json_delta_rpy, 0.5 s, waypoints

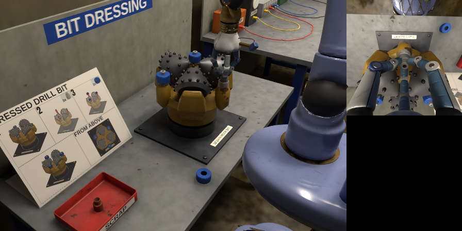R 384 -138 279, 0 0 -100, 56 83 0, 14, tips 0 -15 146, 14 9 146, -12 7 147. Base. Camera 65 785 758, 41 -72 -56, -87 -49 0

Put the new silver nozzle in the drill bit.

{"arm": {"position": {"x": 0.0, "y": -0.1, "z": -5.0}, "rotation": {"roll": 0.0, "pitch": -0.1, "yaw": 0.7}, "grip": 0.00, "thumb": {"thumb_x": 0.0, "thumb_y": 2.2, "thumb_z": -0.9}, "index": {"index_x": -3.4, "index_y": -1.7, "index_z": -1.6}, "middle": {"middle_x": 3.1, "middle_y": -2.2, "middle_z": -1.7}}, "base": {"forward": 0.0, "left": 0.1, "turn_left": 0.0}}
